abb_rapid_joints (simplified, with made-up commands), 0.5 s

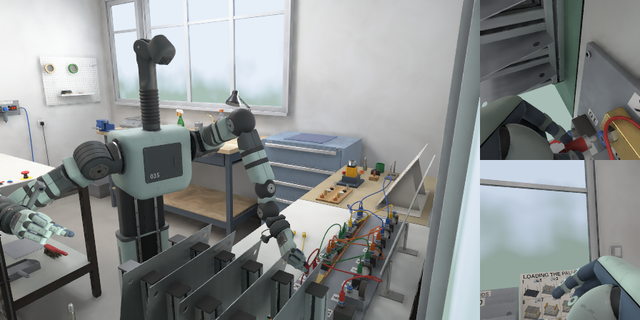R joints 148 125 59 121 39 -10 -53, 447 -389 318, 56 72 -41, 81 -38 46, 17, tips 12 19 105, 13 60 105, 5 37 62, -8 34 55. L joints 118 -8 -4 101 -10 43 -67, 622 177 92, 64 44 -63, -57 82 0, 4, tips 14 -26 105, 14 -49 106, 5 -37 57, -8 -35 50. Torso joints 789. Base. Camera 1160 -512 632, -75 62 -25, 64 77 -1
T_ROB_R: MoveAbsJ [148.2,124.9,58.6,120.6,38.5,-9.9,-53.4], v10, fine, tool0;
T_ROB_R: g_MoveTo 16.9;
T_ROB_R: Set_thumb [12.3,18.8,104.7];
T_ROB_R: Set_index [12.6,59.8,105.4];
T_ROB_R: Set_middle [5.5,36.9,61.9];
T_ROB_R: Set_ring [-8.1,34.1,55.3];
T_ROB_L: MoveAbsJ [118.1,-8.3,-4.2,100.7,-10.2,43.0,-66.6], v10, fine, tool0;
T_ROB_L: g_MoveTo 4.0;
T_ROB_L: Set_thumb [14.0,-26.3,104.9];
T_ROB_L: Set_index [13.6,-48.7,105.9];
T_ROB_L: Set_middle [5.4,-37.1,56.9];
T_ROB_L: Set_ring [-8.3,-35.2,50.4];
Set_torso [788.6];
Set_base [0.0,0.0,0.0];

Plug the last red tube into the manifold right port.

T_ROB_R: MoveAbsJ [148.2,124.9,58.6,120.7,38.5,-9.9,-53.4], v10, fine, tool0;
T_ROB_R: g_MoveTo 16.7;
T_ROB_R: Set_thumb [12.2,18.6,104.8];
T_ROB_R: Set_index [12.0,59.9,105.0];
T_ROB_R: Set_middle [5.4,37.0,62.1];
T_ROB_R: Set_ring [-8.1,34.0,55.4];
T_ROB_L: MoveAbsJ [117.1,-7.7,-5.0,100.0,-11.6,43.6,-67.3], v10, fine, tool0;
T_ROB_L: g_MoveTo 0.0;
T_ROB_L: Set_thumb [14.1,-32.0,103.6];
T_ROB_L: Set_index [14.4,-42.7,104.2];
T_ROB_L: Set_middle [5.4,-37.1,56.4];
T_ROB_L: Set_ring [-8.7,-35.4,50.2];
Set_base [0.0,0.2,0.0];
